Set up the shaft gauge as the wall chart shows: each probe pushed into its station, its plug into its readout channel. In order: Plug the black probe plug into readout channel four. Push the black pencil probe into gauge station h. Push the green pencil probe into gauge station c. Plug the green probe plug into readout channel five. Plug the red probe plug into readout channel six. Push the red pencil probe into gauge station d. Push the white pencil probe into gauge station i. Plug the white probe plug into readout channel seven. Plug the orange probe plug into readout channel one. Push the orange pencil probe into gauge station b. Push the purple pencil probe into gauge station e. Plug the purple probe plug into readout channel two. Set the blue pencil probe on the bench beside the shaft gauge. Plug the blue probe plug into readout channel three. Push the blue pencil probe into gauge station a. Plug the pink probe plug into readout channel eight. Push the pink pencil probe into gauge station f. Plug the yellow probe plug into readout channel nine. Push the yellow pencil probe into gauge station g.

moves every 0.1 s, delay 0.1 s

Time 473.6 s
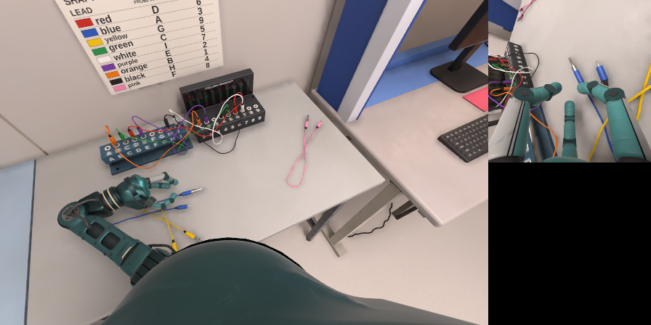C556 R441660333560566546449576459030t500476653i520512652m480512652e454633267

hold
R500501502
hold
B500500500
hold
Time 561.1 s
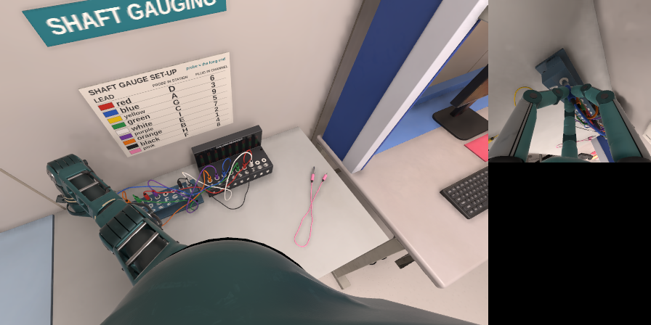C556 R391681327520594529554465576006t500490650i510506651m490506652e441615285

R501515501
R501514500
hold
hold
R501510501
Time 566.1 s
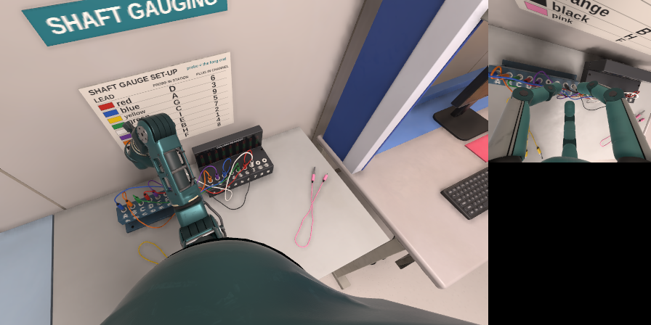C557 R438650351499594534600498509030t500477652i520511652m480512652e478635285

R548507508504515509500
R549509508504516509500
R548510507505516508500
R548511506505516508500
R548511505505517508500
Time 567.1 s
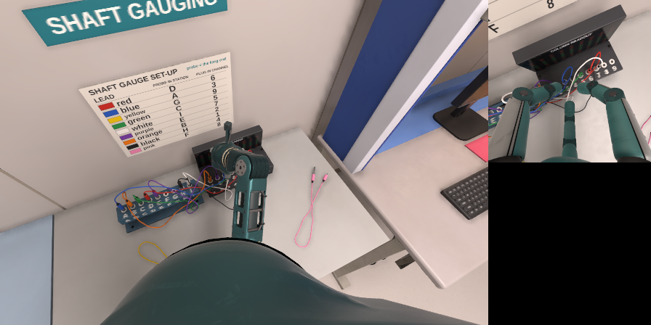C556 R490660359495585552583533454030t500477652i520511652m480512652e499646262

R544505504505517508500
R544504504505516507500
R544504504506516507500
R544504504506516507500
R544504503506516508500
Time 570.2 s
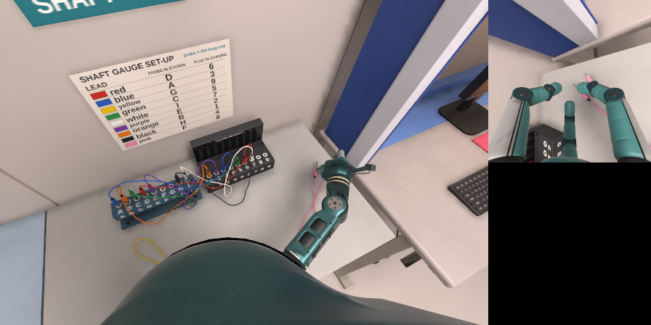C557 R579669361526564572479577439030t500477652i520511652m480512652e514643262

R500519500e500520500
R500520500e500520500
R500520500e500520500
R500519500e500520500
R500519500e500520500
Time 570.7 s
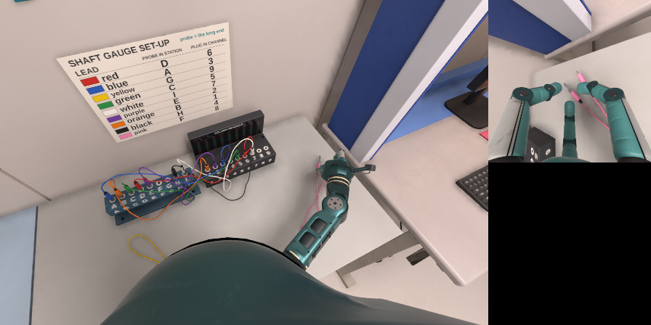C557 R579669362526564572479577439030t500477652i520511652m480512652e514645262

R500517500e500520500
R500511500e500518500
R500504500
hold
hold
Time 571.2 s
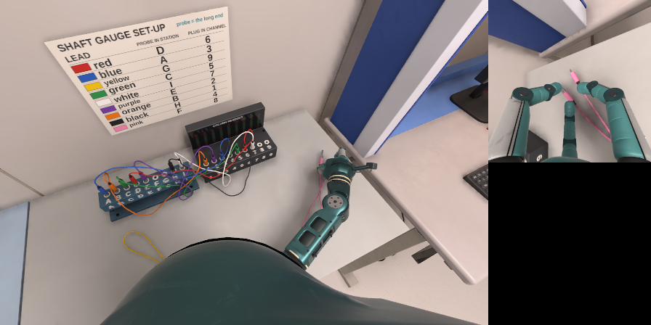C557 R579667362526564572479577439030t500477652i520511652m480512652e514645262

hold
R504507508500502501500
R509512517500504501500
R511514520500505500500
R511514519500505500500
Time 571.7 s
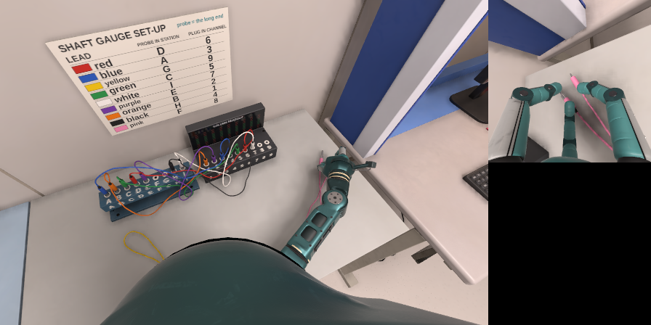C556 R581671366528564571476576440030t500477652i520511652m480512652e516643265

R508514513
R503513507500501500500
R501511502500501500500
R501509500
hold
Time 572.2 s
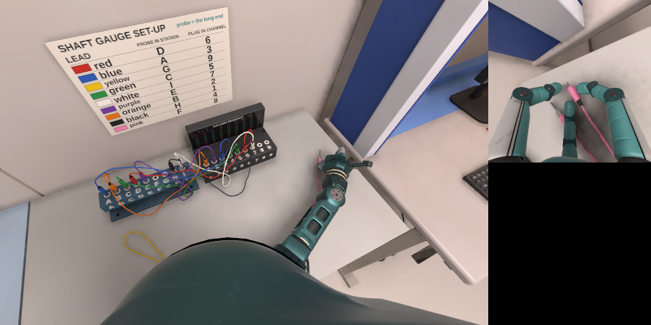C556 R584677371531564570473577442028t500477652i519511652m480511652e520640271

R500505499m499500501
Ri502501501
hold
Ri503502501
Rm498501501
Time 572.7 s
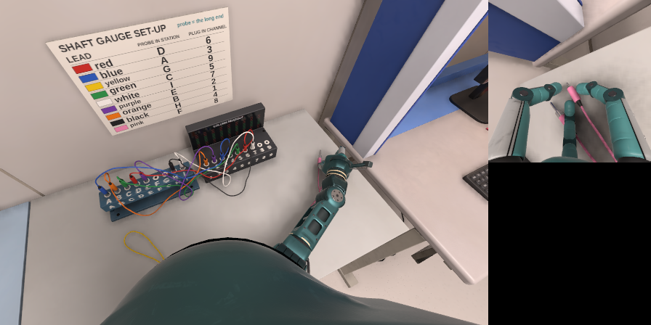C556 R585677372531564570473577442028t500477652i519511652m481511652e520640272

Ri503502502m498501502
Ri504502502m497502502
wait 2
Ri505503502
Rm496502501
Rt500505500i497498501m504498501
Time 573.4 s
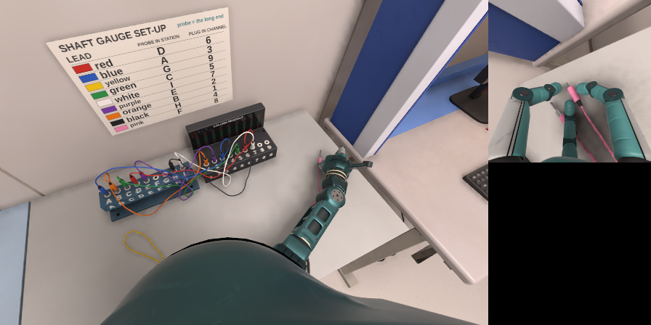C556 R585677372531564570473577442028t500477652i519511652m481511652e521640272

Rt500511500i492495501m509495500
Rt500512500i491495500m509495500
Rt500503499i496497498m505497498
Rt500504496i492495494m509495494
Rt500508494i486492490m515491490
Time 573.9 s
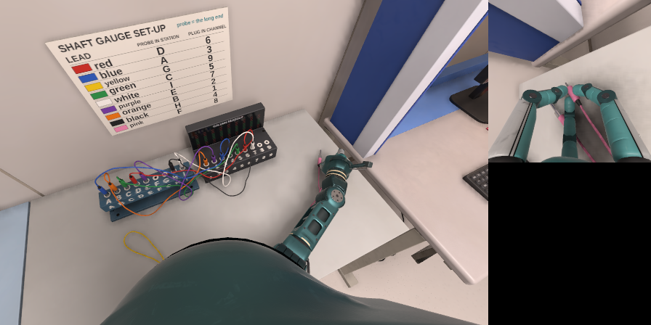C556 R585678371531564570473577442011t500487651i512507652m488507652e520640271

Rt500509495i484491490m516491490
hold
Rt500502499
hold
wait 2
R499497499
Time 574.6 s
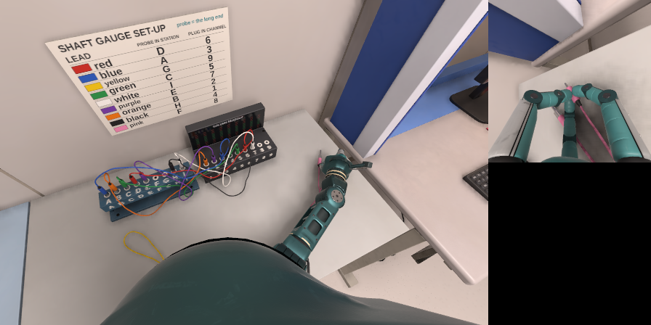C556 R584678371531564570473577441004t500496646i512507651m488507651e520640271

R499493500
R499488500
R500485500
R500482500
R500480500
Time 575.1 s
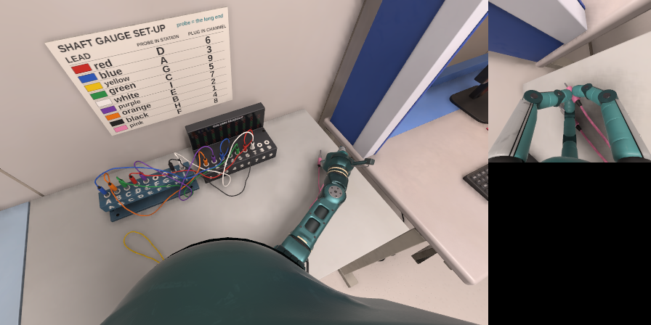C556 R584672371531565570473576441004t500496646i512507651m488507651e519641270

R500482500
R500486500
R500491500
R500494500
hold
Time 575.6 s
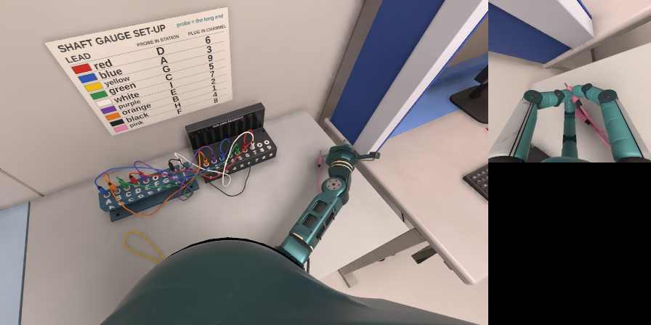C556 R584665371531565570473576441004t500496646i512507651m488507651e519641270

hold
hold
R497488500498497496500
R493477501496494492500
R488478501494490487500
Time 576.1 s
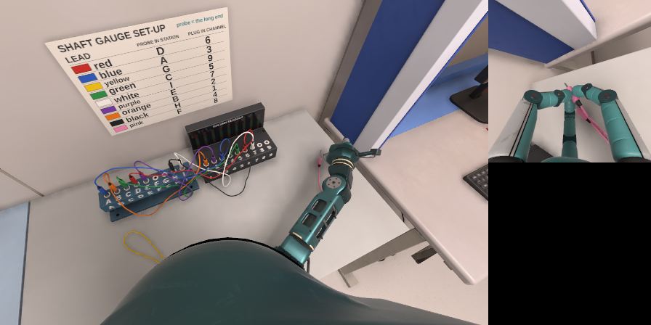C557 R583660371532565569480576438004t500496646i512507651m488507651e519641270

R484483501492485481500
R481486502491482476500
R481487503492481473500
R481487502495479473500
R481488502496479473500
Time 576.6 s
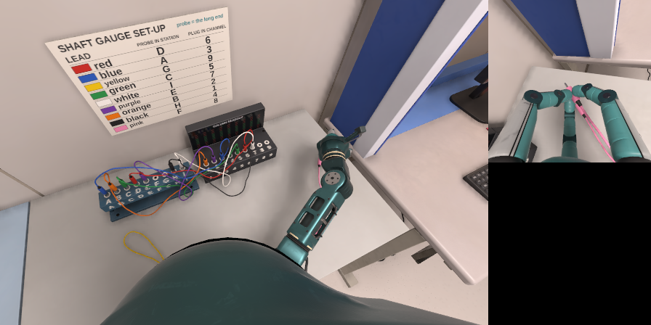C557 R573652372537559572534563430004t500496646i512507651m488507651e517642268

R482491500498479472500
R483494499499478473500
R486497496501478473500
R488499494502478473500
R488503493503477474500
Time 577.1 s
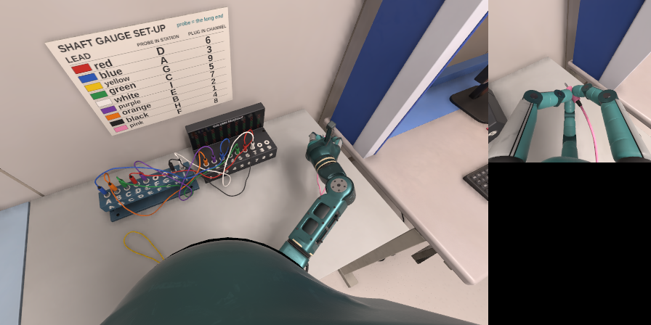C557 R564648371532541586584531455004t500496646i512507651m488507651e517643266

R489504492503477474500
R489504491504477474500
R489504492505477474500
R488504494506477474500
R487503495506477475500
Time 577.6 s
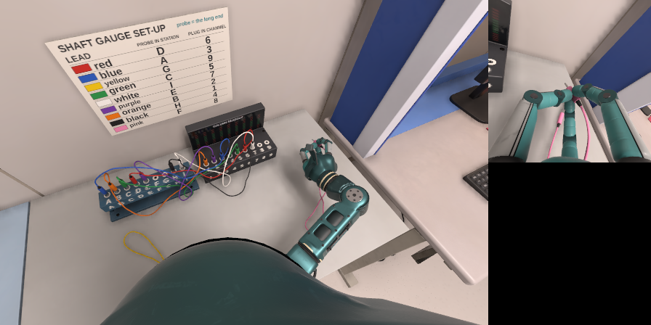C556 R557650367507522597599486496004t500496646i512507651m488507651e522641266

R487502496506477475500
R486502498506477475500
R485502499506476476500
R484502500506475476500t500501500i484491491m516491490
R484501503506475476500
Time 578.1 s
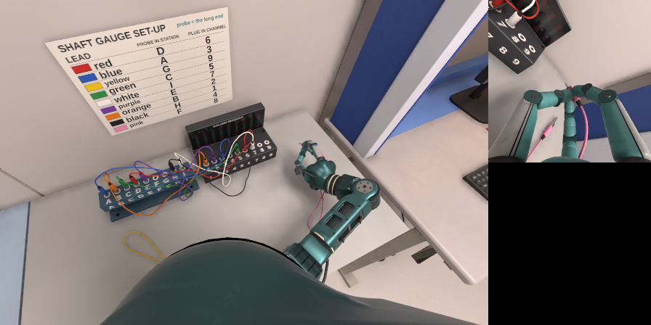C556 R548651366471514595575442532004t500496646i512507651m488507651e529636273

R484501505506475477500
R483501507506475477500t500501500m517490490
R481500510505474477500
R481499512505474477500i484490490
R480498513505475477500t500502499
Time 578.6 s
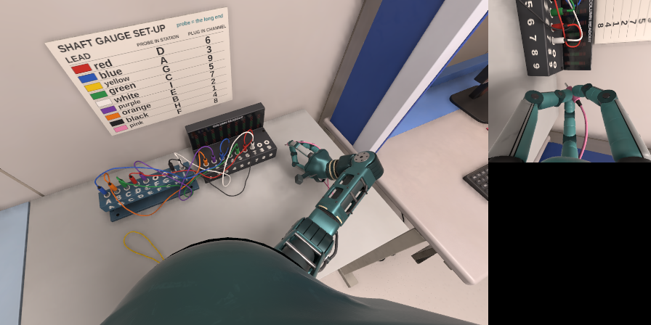C556 R538652369437525574523415548003t500496647i512507651m489507652e534627286

R479497514506475477500i483490490
R478496515506474477500
R478495515505474477500
R478494515505474477500
R478494514505474478500
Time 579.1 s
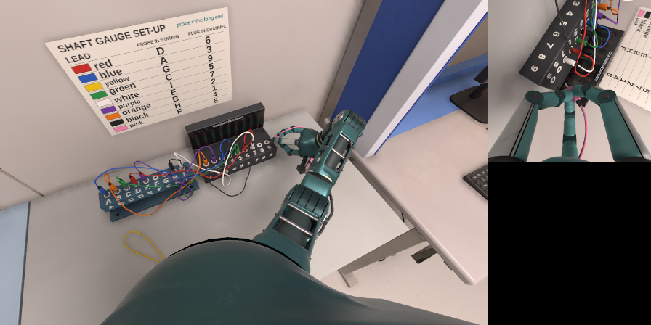C557 R526651376424549543464414535003t500497646i511507651m488507652e530616301

R479494513505474478500
R482496512504476480500
R484499510503480483500
R488506508503485487500
R492513505502489491500
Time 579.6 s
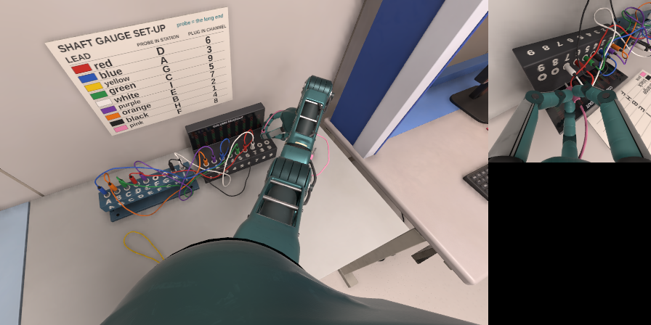C557 R517651381432572517428431506003t500497646i512507651m488507652e521608311

R496516502501494495500
R499515501
R501509500500500499500
R501503500
hold
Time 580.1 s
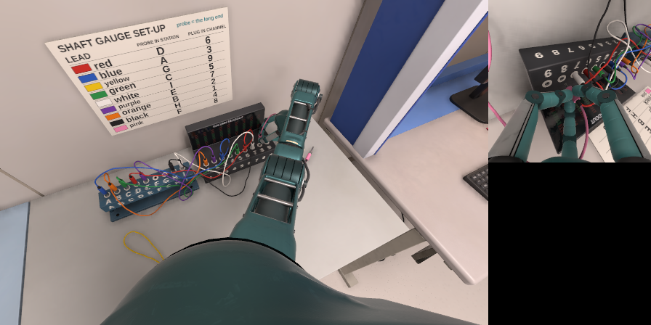C557 R516657382435575513424434501003t500497646i511507652m488507652e519608312

hold
hold
hold
hold
hold
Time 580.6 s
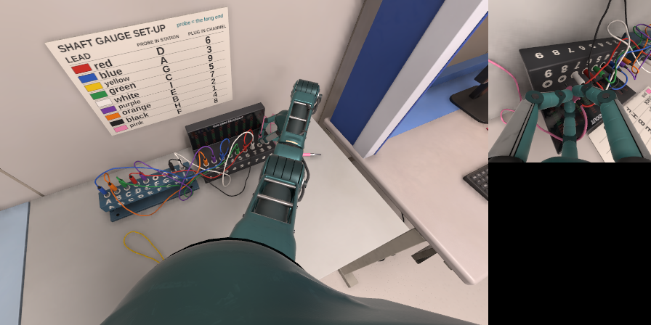C557 R516657382435575513424434501003t500497646i512507652m488507652e519608312

hold
R499502499
R500504499501499500500
R500505500
R500504500
R500504500
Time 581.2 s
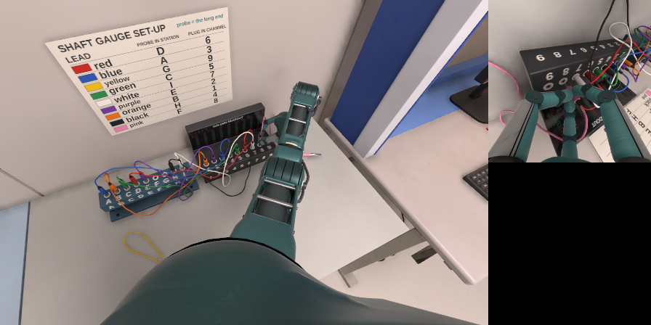C556 R516659382435575513425434500003t500497646i511507652m488507652e519609312

R500504500
R500504500
R500504500
R500504500
R500504500
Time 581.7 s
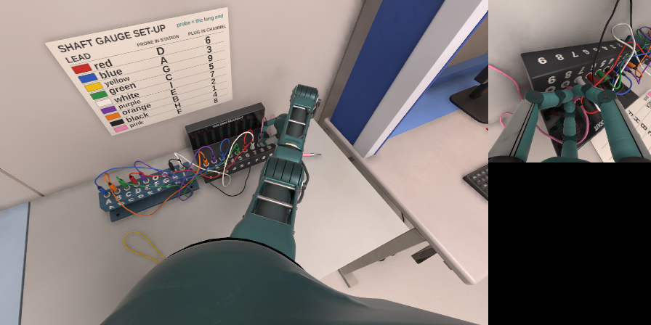C556 R516661382435575514425434500003t500497646i512507651m488507652e519609312

R500504500
R500504500
R499505500
R499505500m518490490
hold
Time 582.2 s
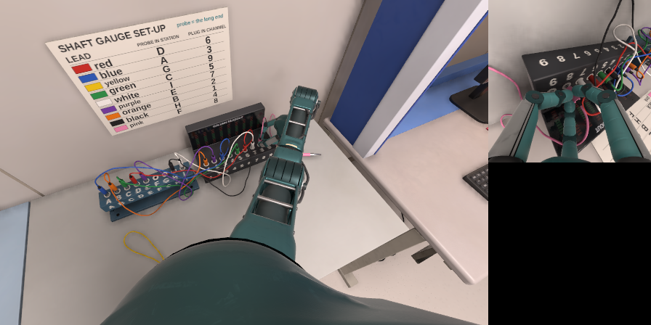C556 R516662382435575514425434500003t500497646i512507651m488507652e519610312

Rt500501500
Rm518490489
hold
Ri487493493m514492493
R500501500i495497498m505497498
R499500500499500499500t500499500i501500500m499500500
R499499500498500495500t500498500
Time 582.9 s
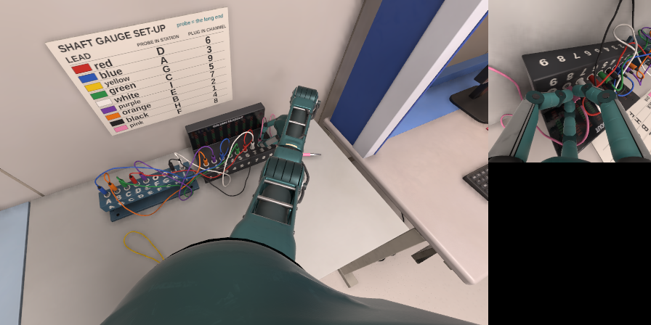C556 R516661382435575513424435500005t500497647i513507652m487507653e519609312

R498498501497501491500t500497500i501501499m499501499
R497497501496501488500t500497500i502501499m499501499
R496496501495500488500t500493502i504502500m496502500
R495497501495500488500t500490503i505503500m495503500
R495498500495501488500t500490504i503502501m497502500
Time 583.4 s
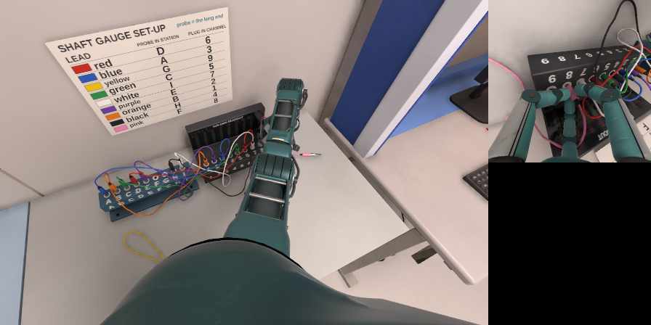C556 R515660382452587508413451505016t500489648i517510652m484510652e513608314

R494498500496501488500t500492503
R494497501496500489500t500495503
R496498501497500493500
Rt500498501m499500501
hold
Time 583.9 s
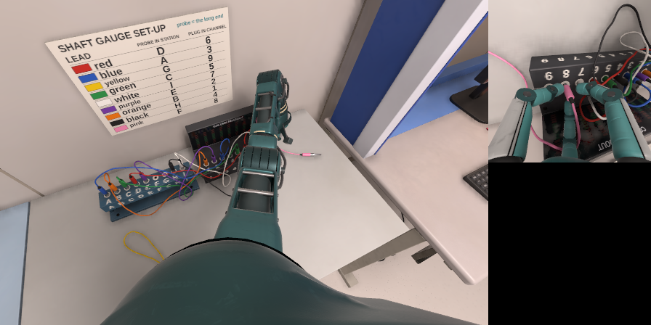C557 R513660382466594503406466509024t500480653i518511652m482510652e507606317

hold
hold
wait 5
Rt500501500m501499500
Rt500505500i496498500m505497500
Rt500505500
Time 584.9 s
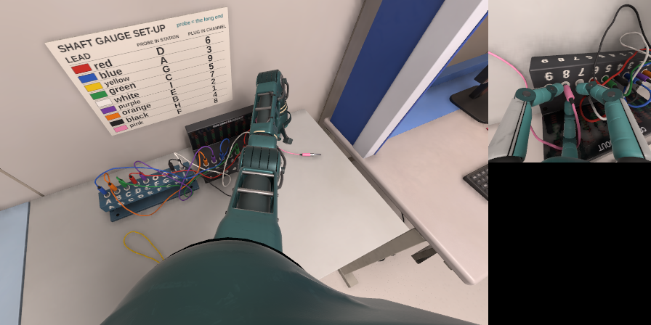C556 R513660382466594503407466509024t500480653i518510652m483510653e507606317

Rt500505500i496497500m505497500
Rt500505500i496497500m505497500
Rt500503500i496497500m505497500
Rt500500499i495497500m501499499
Rt500499499i497499500
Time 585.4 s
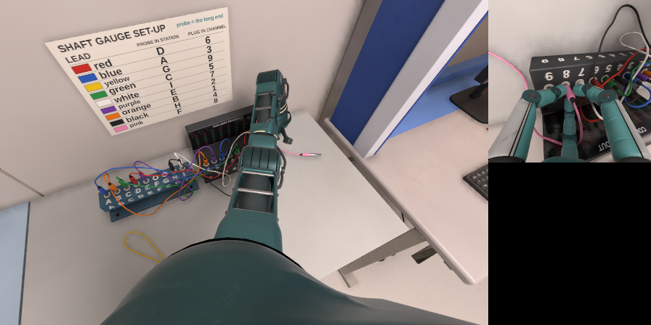C556 R513660382466594503407466509011t500486653i512507653m488507654e507605317

Rt500515493i484491490m518490489
Rt500525486i473484478m530482477
hold
Rt500524486i473484478m530482477
Rt500526484i470483475m533481473
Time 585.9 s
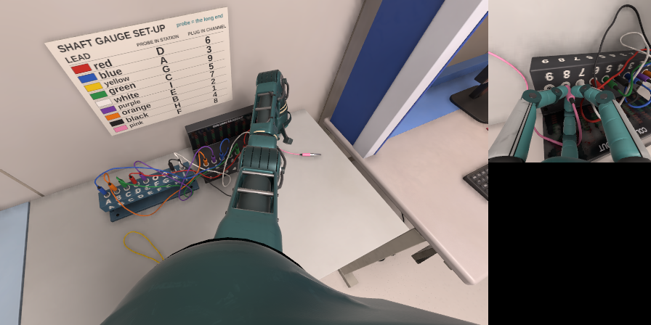C557 R513660382466594503406466509007t500488652i510506652m489506652e507606317

Rt500522487i475485480m529483478
Rt500525485i472484477m532482475
Rt500528481i468481471m535480469
R500502500t500530480i466480468m537479466
R500505500
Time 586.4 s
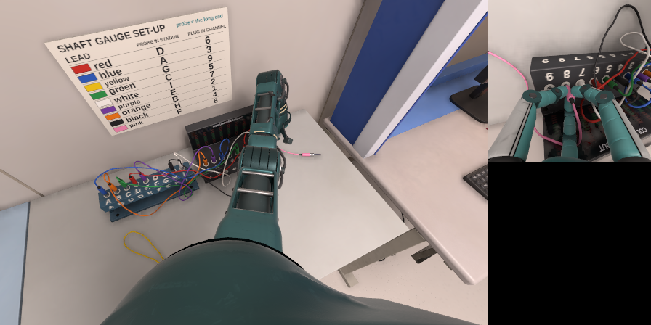C557 R513660382466594503406466509006t500488651i509505652m490506652e507605317

R500509499
R499513499
R499515499
R499518500
R499516500
